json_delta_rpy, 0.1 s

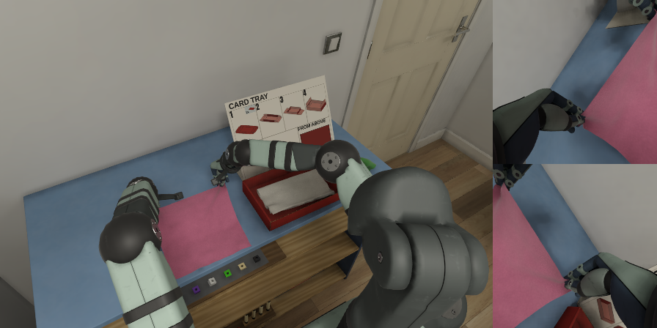R 658 -60 128, -8 -1 -100, 98 17 -8, 0, tips 12 38 104, 20 43 106, 2 42 105, -11 38 102. L 657 154 122, -8 0 -100, -99 12 8, 0, tips 13 -40 104, 20 -43 106, 3 -40 106, -11 -38 102. Base. Camera 8 190 911, 63 -33 -71, -46 -89 0

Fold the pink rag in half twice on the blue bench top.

{"right": {"position": {"x": 7.9, "y": 0.1, "z": -1.8}, "rotation": {"roll": 0.0, "pitch": 0.7, "yaw": 0.0}}, "left": {"position": {"x": 7.3, "y": -0.8, "z": -1.3}, "rotation": {"roll": 0.1, "pitch": 0.5, "yaw": 0.0}}}
